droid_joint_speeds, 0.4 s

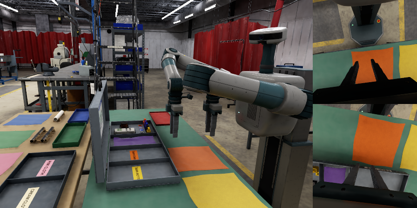R joints 115 24 -116 119 -76 66 -93, 495 -73 123, 0 0 -100, -1 100 0, 44. L joints 104 -1 -94 133 -83 78 -47, 294 -62 125, 0 0 -100, -1 100 0, 48. Torso joints 660. Base. Camera 779 917 537, -18 -95 -24, -98 18 2

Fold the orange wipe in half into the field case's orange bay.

[0.00, 0.01, 0.00, 0.00, 0.00, 0.00, -0.01, 0.66, 0.00, -0.01, 0.00, -0.01, 0.00, 0.00, 0.00, 0.63, 0.000, 0.001, 0.115, -0.001]
